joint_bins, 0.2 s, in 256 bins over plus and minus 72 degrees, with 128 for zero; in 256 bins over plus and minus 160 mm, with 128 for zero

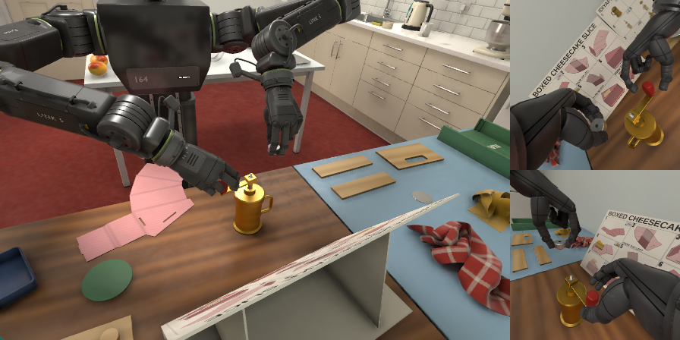R joints 92 28 -100 91 110 -32 23, 526 65 964, -33 46 -83, 77 64 5, 36, tips 12 15 105, 20 64 106, 5 64 106, -8 34 56, -18 33 50. L joints 125 51 -122 122 70 -60 72, 508 176 1010, 0 0 -100, -100 8 0, 19, tips 13 -23 105, 20 -53 105, 6 -56 105, -8 -36 47, -18 -35 43. Torso joints 679. Base. Camera 957 -46 1316, -74 31 -59, 34 94 7

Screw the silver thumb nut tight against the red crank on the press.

135 129 117 134 115 141 157 114 128 128 128 128 128 128 128 128 128 128 128 128 128 128 128 125 119 130 126 126 121 144 11 128 127 128 128 128 128 128 128 128 128 128 128 128 128 128 128 128 128 128
